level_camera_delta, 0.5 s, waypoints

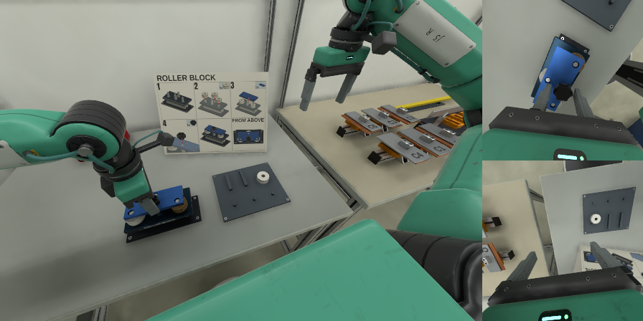R 219 198 411, 0 100 0, -93 0 -36, 110. L -221 351 201, -1 100 0, 56 1 -83, 46. Base. Camera 463, 0 72 70, 100 0 0

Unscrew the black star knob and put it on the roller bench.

R500500500 L500501499499623500500 B500500500
